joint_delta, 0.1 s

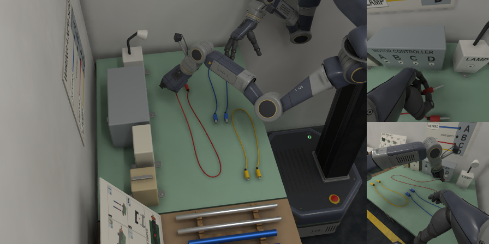R joints 96 18 -88 138 49 -94 21, 334 -116 139, -9 49 -87, 98 19 0, 96, tips 15 -12 123, 21 106 124, 4 106 125, -13 107 122, -28 104 102. L joints -8 56 -45 58 20 -74 84, 619 -93 65, -1 -49 -87, -87 -42 25, 1, tips 18 -35 106, 19 -58 108, 6 -44 64, -10 -41 57, -21 -40 52. Torso joints 530. Base. Camera 718 1126 1306, -7 -63 -77, -99 14 -2

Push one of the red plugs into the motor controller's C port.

Rt500500500 L486527554460531439575499t501493497i501507496m500499499r499499499l500500500 B500500500
